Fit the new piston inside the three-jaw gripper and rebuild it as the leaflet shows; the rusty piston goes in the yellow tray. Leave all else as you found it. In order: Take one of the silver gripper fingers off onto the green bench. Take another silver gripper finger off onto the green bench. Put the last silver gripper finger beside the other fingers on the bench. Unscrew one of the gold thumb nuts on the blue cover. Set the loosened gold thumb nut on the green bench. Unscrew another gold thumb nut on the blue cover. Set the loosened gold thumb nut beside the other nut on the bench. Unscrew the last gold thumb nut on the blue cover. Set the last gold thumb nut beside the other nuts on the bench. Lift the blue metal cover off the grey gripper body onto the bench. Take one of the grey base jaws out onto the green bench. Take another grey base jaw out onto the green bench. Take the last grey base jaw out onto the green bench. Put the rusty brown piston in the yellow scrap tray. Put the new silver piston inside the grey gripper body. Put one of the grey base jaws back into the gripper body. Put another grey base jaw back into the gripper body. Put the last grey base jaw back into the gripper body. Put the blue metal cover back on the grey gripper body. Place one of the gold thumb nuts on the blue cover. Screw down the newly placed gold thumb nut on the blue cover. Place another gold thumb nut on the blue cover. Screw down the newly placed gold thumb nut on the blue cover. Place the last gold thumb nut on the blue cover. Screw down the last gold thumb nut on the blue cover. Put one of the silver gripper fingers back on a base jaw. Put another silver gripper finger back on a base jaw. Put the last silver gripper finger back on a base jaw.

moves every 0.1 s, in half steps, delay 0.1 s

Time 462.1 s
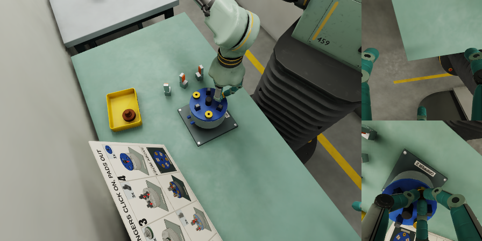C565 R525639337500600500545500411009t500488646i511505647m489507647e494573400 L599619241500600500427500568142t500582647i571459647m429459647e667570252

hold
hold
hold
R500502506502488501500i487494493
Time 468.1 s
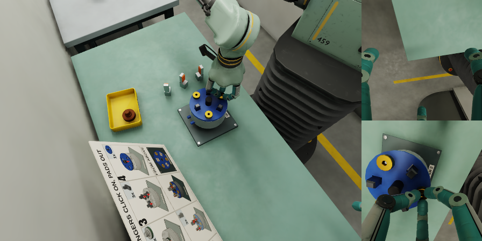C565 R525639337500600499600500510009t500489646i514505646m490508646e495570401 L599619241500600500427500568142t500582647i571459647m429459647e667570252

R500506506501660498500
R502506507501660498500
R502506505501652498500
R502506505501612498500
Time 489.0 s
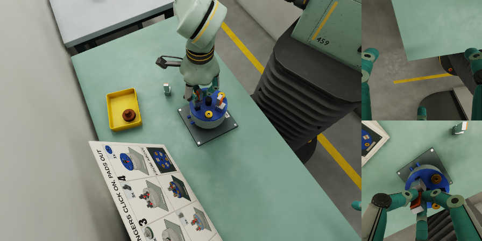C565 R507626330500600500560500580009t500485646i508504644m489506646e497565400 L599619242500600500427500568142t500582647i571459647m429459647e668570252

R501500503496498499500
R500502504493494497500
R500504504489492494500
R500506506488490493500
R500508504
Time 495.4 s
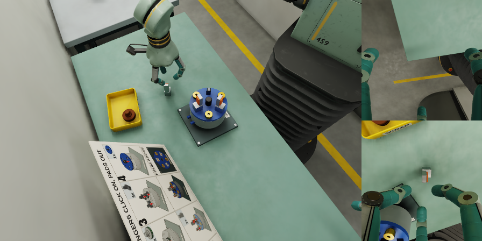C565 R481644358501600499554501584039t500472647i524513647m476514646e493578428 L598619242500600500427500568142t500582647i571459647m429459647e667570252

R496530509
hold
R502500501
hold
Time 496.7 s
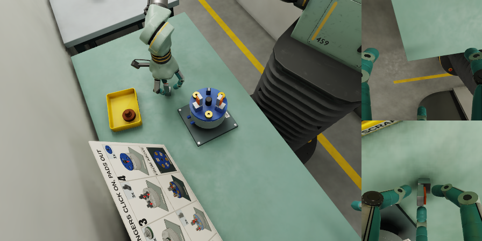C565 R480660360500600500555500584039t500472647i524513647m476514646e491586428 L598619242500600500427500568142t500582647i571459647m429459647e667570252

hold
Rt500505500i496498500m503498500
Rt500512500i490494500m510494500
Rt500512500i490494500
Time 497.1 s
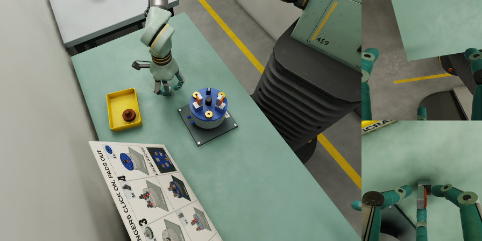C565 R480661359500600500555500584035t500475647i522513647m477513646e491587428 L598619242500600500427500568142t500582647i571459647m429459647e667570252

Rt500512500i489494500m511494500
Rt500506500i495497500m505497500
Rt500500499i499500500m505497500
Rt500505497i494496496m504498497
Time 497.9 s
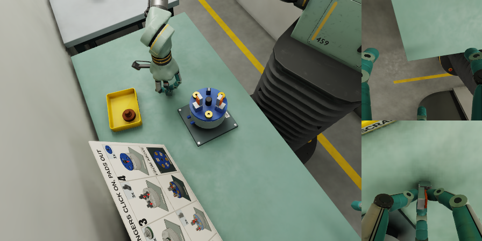C565 R480661360500600500555500584009t500487646i511509646m491505644e491587428 L598619242500600500427500568142t500582647i571459647m429459647e667570252

hold
hold
R502482501
R504464501
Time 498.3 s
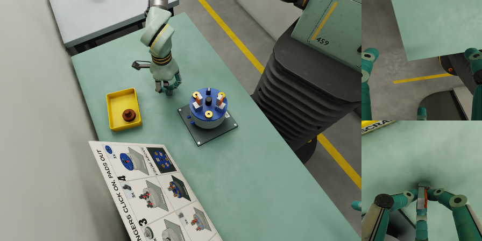C565 R480661360500600500555500584010t500487646i512509646m491505644e491587428 L598619242500600500427500568142t500582647i571459647m429459647e667570252

R511434498500498500500
R522410491
R539392481502496501500e510442480
R558384471502496501500t500512494i487488491e511434470
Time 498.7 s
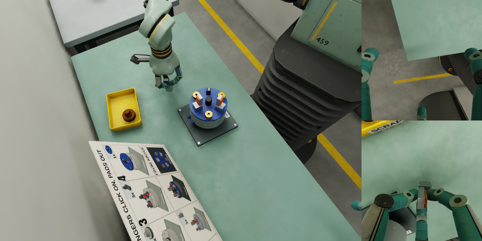C565 R482649358500600500554500584010t500487646i512509646m491505644e492581428 L598619242500600500427500568142t500582647i571459647m429459647e667570252

R577386461502496501500e513432460
R592394455500496500500e513436454
R603408449500494500500e515438444
R610420447500494500500i488487491m509496495e514444435
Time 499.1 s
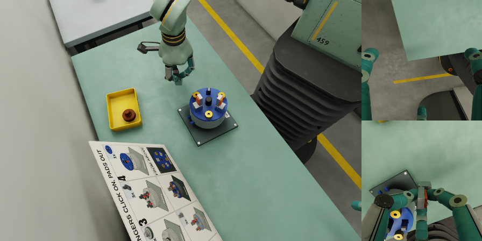C565 R493634353500600500552500585009t500487646i512508646m491505644e494573424 L599619242500600500427500568142t500582647i571459647m429459647e667570252

R613434444
R610450445500496500500
R590480455501496498500
R564504471
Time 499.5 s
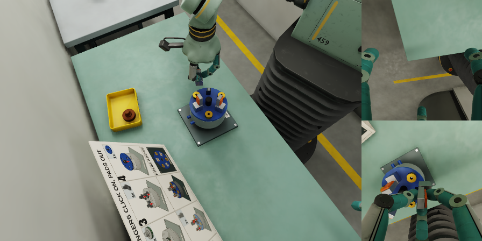C565 R510624344499600500550500587009t500487646i512508646m491505644e496565414 L599619242500600500427500568142t500582647i571459647m429459647e667570252

R535514486m508495496
R517510496
R506504500
hold
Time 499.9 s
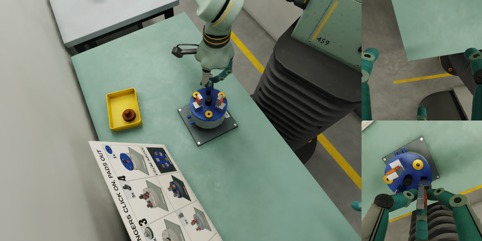C565 R516626341500600500549500587009t500487646i512508646m491505645e496564408 L599619241500600500427500568142t500582647i571459647m429459647e668570252

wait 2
R502498501499502504500
R502502501499504508500
R504504501498506510500i488486491m507496496
R503506503500506513500
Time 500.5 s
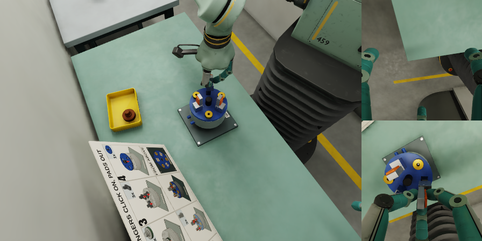C565 R516626341499600500550501587009t500487646i512508646m491505645e496564408 L599619242500600500427500568142t500582647i571459647m429459647e668570252

R503506503500506513500
R503508503
R504508501
R502510501
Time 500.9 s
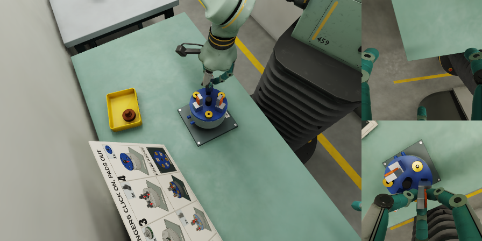C565 R516628341492600500552504585009t500487646i512508646m491505645e497564407 L599619242500600500427500568142t500582647i571459647m429459647e668570252

R501510503
R501512503
R501512503
R501512503
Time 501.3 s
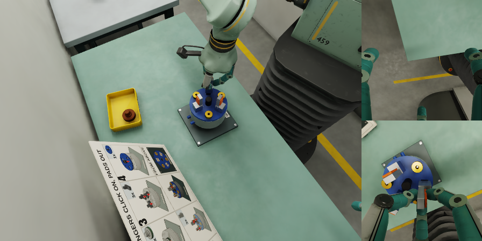C565 R516630341492600500553504585009t500487646i512508646m491505645e496565406 L599619242500600500427500568142t500582647i571459647m429459647e668570252

R501514503
R501514503
R501512503
R502510501t500513493m506496496
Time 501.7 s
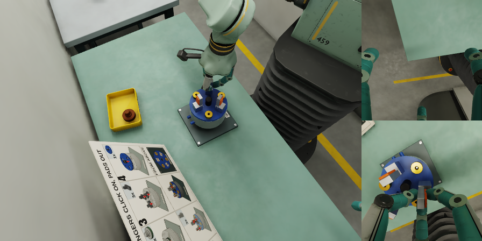C565 R516632341492600500553504585009t500487646i512508646m491505645e496566406 L599619242500600500427500568142t500582647i571459647m429459647e668570252

R502506501
R502506501
R501504503
R501506503i487486490m505497497
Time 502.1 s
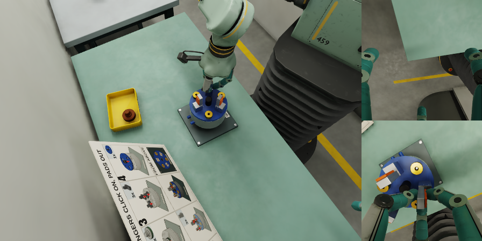C565 R517634341492600500553504585009t500487646i512508646m491505645e495567406 L599619242500600500427500568142t500582647i571459647m429459647e668570252

R499506502t500514492i485484489m507495496
R499508502t500516491i484483487m509494494
R499508502t500517491i482482486m511493494
hold
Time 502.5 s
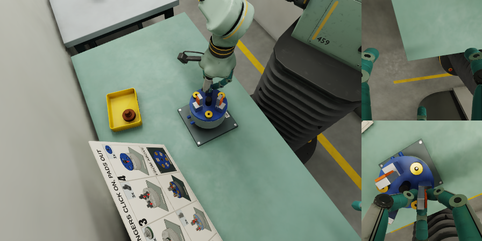C565 R517634341492600500552505585009t500487646i512508646m492505644e495567406 L599619242500600500427500568142t500582647i571459647m429459647e667570252

R499498502
hold
hold
hold
hold
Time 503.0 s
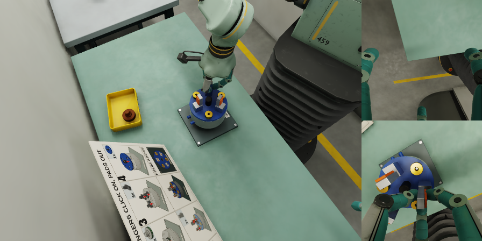C565 R516634341492600500553504585009t500487646i512507646m492505645e495567406 L599619242500600500427500568142t500582647i571459647m429459647e667570252

hold
R501496503
R501494503
R502492501
Rt500513493i488485490m503498498
Ri487485490
Rt500515492i485484489m506496497
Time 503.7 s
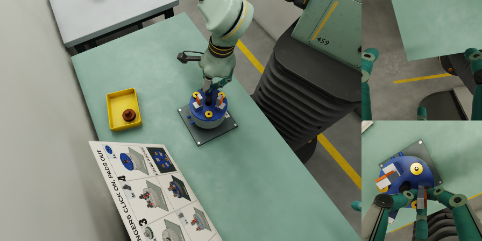C565 R516634341492600500553504585009t500487646i512507646m491505645e495567406 L598619242500600500427500568142t500582647i571459647m429459647e667570252

Rt500517491i484483487m509495495
Rt500518490i482481485m511493494
hold
R501494503m510494494
R501498503
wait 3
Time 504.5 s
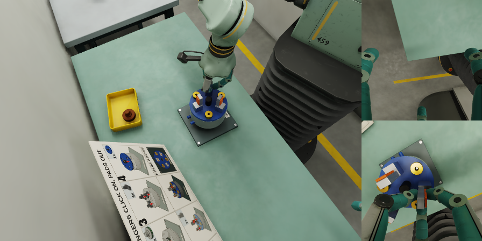C565 R516634341492600500553504585009t500487646i512507646m492505645e495567406 L599619242500600500427500568142t500582647i571459647m429459647e668570252

Rt500515492i483484488m508495496
R501496503t500506497i493493496m503498498
R501492503t500499500i501500500m499500500
Rt500498500i502501500m498501500
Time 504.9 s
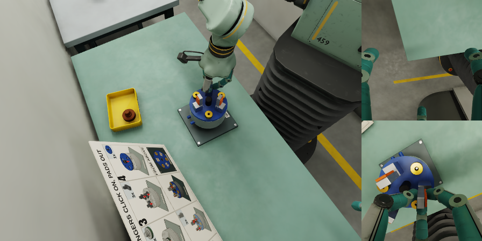C565 R516634341492600500553504585010t500486646i513508647m492505645e495567406 L599619242500600500427500568142t500582647i571459647m429459647e668570252

Rt500498500i503501500m497502500
Rt500497500i503502500m497502500
Rt500490500i508505500m489506501
Rt500490500i507504500m490506501
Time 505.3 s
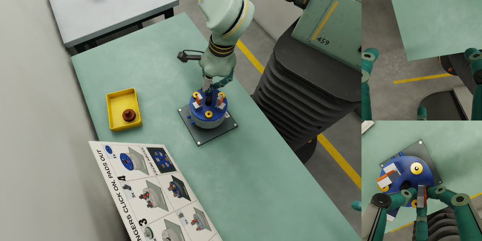C565 R517633341492600500553504585017t500482647i516509647m488507645e495567406 L599619242500600500427500568142t500582647i571459647m429459647e668570252

Rt500493500m491505501
Rt500498500m495503501
hold
hold
hold
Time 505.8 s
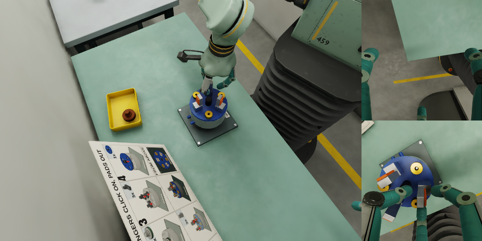C565 R516633341492600500553504585036t500474647i522513647m478513647e495567406 L599619242500600500427500568142t500582647i571459647m429459647e668570252

R501486503
R501470503
R500444506498508499500
R498420516498522499500t500498500i502501500m498501500
R494416549497550497500t500490500i509505500m491505500
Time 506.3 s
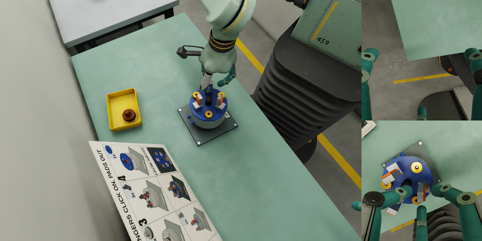C565 R516628341492600500554504584036t500474647i522513647m478513647e496565407 L599619242500600500427500568142t500582647i571459647m429459647e668570252

R490422588496582494500t500483500i515508500m485509500
R485440618495606492500
R484454635495616490500
R484468627495608490500
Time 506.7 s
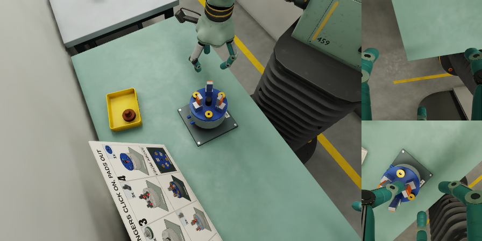C565 R515617354495600500584504554067t500458647i536520647m465520647e498562419 L599619241500600500427500568142t500582647i571459647m429459647e668570252

R487478608499592491500
R492486574500562494500
R497492542501534496500
hold
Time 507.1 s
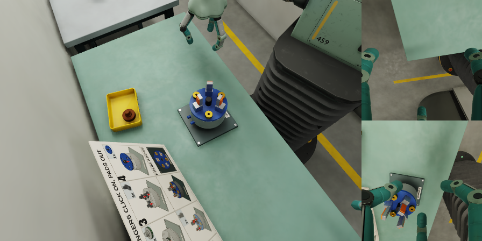C565 R512613370500600499600500510070t500457647i537521647m463522647e499567437 L598619242500600500427500568142t500582647i571459647m429459647e667570252

R502498505
hold
hold
hold
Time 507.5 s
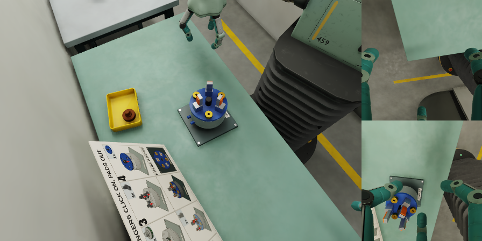C565 R512613371500600500600500506070t500457647i537521647m463522647e499568439 L598619242500600500427500568142t500582647i571459647m429459647e667570252

hold
hold
hold
hold
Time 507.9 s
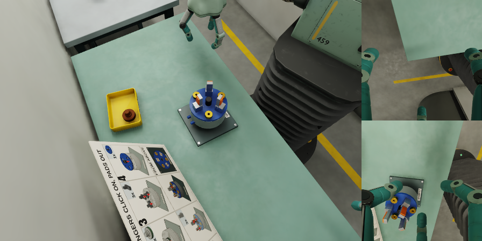C565 R512613371500600500600500507070t500457647i537521647m463522647e499568439 L598619242500600500427500568142t500582647i571459647m429459647e667570252

hold
hold
hold
hold
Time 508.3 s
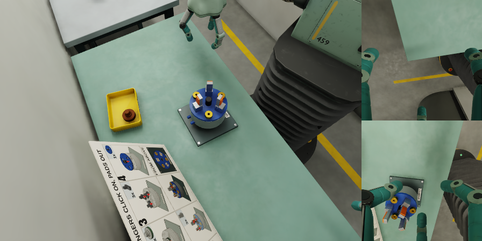C565 R512613371500600500600500507070t500457647i537521647m463522647e499568439 L598619242500600500427500568142t500582647i571459647m429459647e667570252

done
